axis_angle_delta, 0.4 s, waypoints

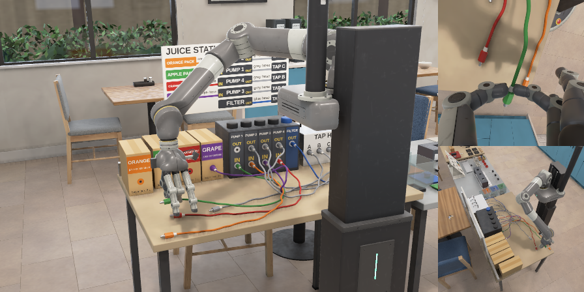R 238 495 894, -12 0 -99, -97 -19 12, 6, tips 0 -17 157, 30 92 177, 0 13 160, -30 93 177. Base. Camera -1181 764 1508, 92 -28 -29, -30 -96 -2

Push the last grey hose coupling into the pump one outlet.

position: -0.9 0.9 -5.1; rotation: -0.39 0.28 0.88 3.5; gripper: 0.0; thumb: 0.0 0.9 -0.5; index: 0.0 0.1 -0.1; middle: 0.0 -1.7 -1.0; ring: 0.0 0.1 -0.1
base: 0.0 0.0 0.0
